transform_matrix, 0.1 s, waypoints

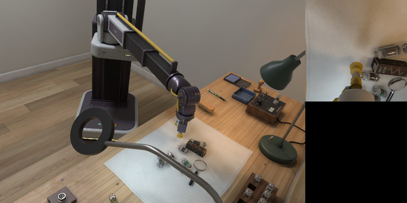R 892 335 28, 2 3 -100, 26 97 4, 40. Camera 1595 85 668, -82 14 -56, 6 99 15
matrix: -0.966 0.259 0.021 0.892 0.259 0.965 0.032 0.335 -0.012 0.036 -0.999 0.028; gripper: 0.040

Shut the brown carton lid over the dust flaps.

matrix: -0.966 0.256 0.028 0.886 0.257 0.966 0.039 0.326 -0.017 0.045 -0.999 0.078
